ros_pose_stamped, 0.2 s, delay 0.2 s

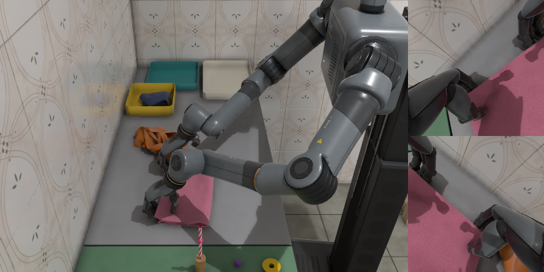R 586 56 845, -15 0 -99, 99 5 -15, 30, tips 17 25 123, 26 70 124, 6 72 124, -15 70 121. L 588 250 845, -15 1 -99, -99 4 15, 33, tips 17 -22 124, 26 -72 125, 6 -73 125, -15 -71 121. Base. Camera 380 1099 1734, 8 -81 -58, -99 -10 0
right_pose: {position: {x: 0.5862, y: 0.0556, z: 0.8448}, orientation: {x: -0.687, y: -0.723, z: 0.053, w: 0.054}}
right_gripper: {position: 0.0302}
right_thumb: {thumb_x: 0.0170, thumb_y: 0.0246, thumb_z: 0.1230}
right_index: {index_x: 0.0257, index_y: 0.0705, index_z: 0.1245}
right_middle: {middle_x: 0.0056, middle_y: 0.0723, middle_z: 0.1242}
right_ring: {ring_x: -0.0146, ring_y: 0.0696, ring_z: 0.1213}
left_pose: {position: {x: 0.5884, y: 0.2498, z: 0.8453}, orientation: {x: 0.689, y: -0.721, z: -0.054, w: 0.050}}
left_gripper: {position: 0.0333}
left_thumb: {thumb_x: 0.0168, thumb_y: -0.0225, thumb_z: 0.1235}
left_index: {index_x: 0.0258, index_y: -0.0719, index_z: 0.1247}
left_middle: {middle_x: 0.0056, middle_y: -0.0727, middle_z: 0.1245}
left_ring: {ring_x: -0.0147, ring_y: -0.0708, ring_z: 0.1209}
base: {forward: 0.0000, left: 0.0000, turn_left: 0.000}

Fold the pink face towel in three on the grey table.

right_pose: {position: {x: 0.5845, y: 0.0554, z: 0.8436}, orientation: {x: -0.688, y: -0.722, z: 0.051, w: 0.046}}
right_gripper: {position: 0.0143}
right_thumb: {thumb_x: 0.0177, thumb_y: 0.0332, thumb_z: 0.1217}
right_index: {index_x: 0.0253, index_y: 0.0628, index_z: 0.1228}
right_middle: {middle_x: 0.0056, middle_y: 0.0672, middle_z: 0.1234}
right_ring: {ring_x: -0.0144, ring_y: 0.0633, ring_z: 0.1213}
left_pose: {position: {x: 0.5870, y: 0.2499, z: 0.8442}, orientation: {x: 0.689, y: -0.721, z: -0.053, w: 0.048}}
left_gripper: {position: 0.0201}
left_thumb: {thumb_x: 0.0168, thumb_y: -0.0300, thumb_z: 0.1226}
left_index: {index_x: 0.0258, index_y: -0.0657, index_z: 0.1238}
left_middle: {middle_x: 0.0056, middle_y: -0.0684, middle_z: 0.1235}
left_ring: {ring_x: -0.0138, ring_y: -0.0654, ring_z: 0.1209}
